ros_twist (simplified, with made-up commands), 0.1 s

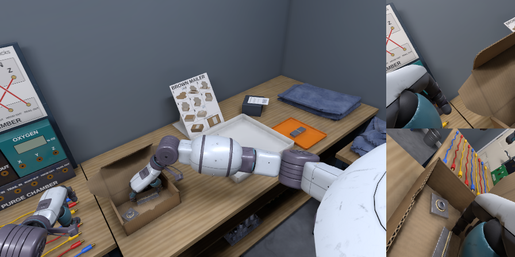R 850 35 30, 30 -6 -95, 17 99 -1, 57, tips 21 6 154, 22 110 155, 8 56 79. L 800 278 185, 37 -25 -89, -87 24 -43, 30, tips 21 -23 153, 22 -93 154, 9 -54 93. Base. Camera 151 202 808, 70 -42 -57, -57 -82 -9

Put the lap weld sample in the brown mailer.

right_twist: {linear: {x: 0.001, y: -0.001, z: -0.023}, angular: {x: 0.00, y: 0.00, z: 0.00}}
right_gripper: {position: 0.041}
right_thumb: {thumb_x: 0.000, thumb_y: 0.000, thumb_z: 0.000}
right_index: {index_x: 0.000, index_y: 0.000, index_z: 0.000}
right_middle: {middle_x: 0.000, middle_y: 0.000, middle_z: 0.000}
left_twist: {linear: {x: 0.000, y: 0.000, z: 0.000}, angular: {x: 0.00, y: 0.00, z: 0.00}}
left_gripper: {position: 0.030}
left_thumb: {thumb_x: 0.000, thumb_y: 0.000, thumb_z: 0.000}
left_index: {index_x: 0.000, index_y: 0.000, index_z: 0.000}
left_middle: {middle_x: 0.000, middle_y: 0.000, middle_z: 0.000}
cmd_vel: {linear: {x: 0.000, y: 0.000}, angular: {z: 0.00}}
